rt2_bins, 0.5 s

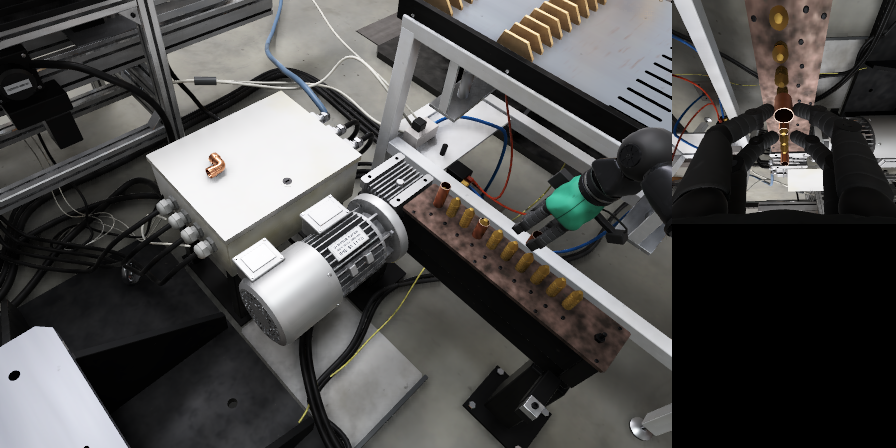R 546 -246 126, 26 0 -96, 0 100 0, 20, tips 18 -18 147, 18 18 147, -18 15 147, -18 -15 147. Camera 473 386 759, 39 -46 -80, -68 -73 9

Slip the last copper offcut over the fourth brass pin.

0 122 126 128 128 128 128 220 128 128 128 128 128 128 128 128 128 128 128 128
